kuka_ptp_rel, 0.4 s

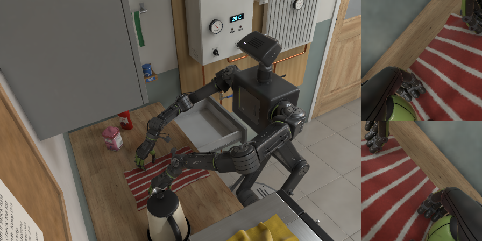R joints 53 28 -49 83 41 -69 23, 610 -136 927, 0 1 -100, 95 30 0, 46, tips 15 16 124, 21 77 126, 4 78 125, -13 78 122, -27 80 110. L joints 94 20 -117 78 64 -41 61, 617 59 926, 1 0 -100, -96 28 -1, 46, tips 15 -16 124, 21 -77 126, 4 -77 126, -13 -78 122, -27 -80 109. Torso joints 466. Base. Camera 798 879 2002, -28 -73 -62, -90 43 -9

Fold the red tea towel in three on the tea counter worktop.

R: PTP_REL {A1 -0.21, A2 -0.08, A3 -0.06, A4 -0.38, A5 -0.11, A6 0.44, A7 -0.16}
R: GRIP(23.2)
R: SET_thumb({thumb_x 0.9, thumb_y 17.7, thumb_z -4.1})
R: SET_index({index_x 0.0, index_y -11.4, index_z -1.9})
R: SET_middle({middle_x 0.0, middle_y -5.5, middle_z -1.3})
R: SET_ring({ring_x 0.0, ring_y -7.4, ring_z 0.0})
R: SET_little({little_x 0.1, little_y -6.9, little_z 0.0})
L: PTP_REL {A1 -0.37, A2 0.01, A3 -0.04, A4 -0.16, A5 -0.36, A6 0.20, A7 0.13}
L: GRIP(17.2)
L: SET_thumb({thumb_x 1.8, thumb_y -21.5, thumb_z -4.8})
L: SET_index({index_x 0.0, index_y 13.0, index_z -2.4})
L: SET_middle({middle_x 0.0, middle_y 7.4, middle_z -1.8})
L: SET_ring({ring_x 0.0, ring_y 8.1, ring_z 0.0})
L: SET_little({little_x -0.1, little_y 8.1, little_z 0.1})
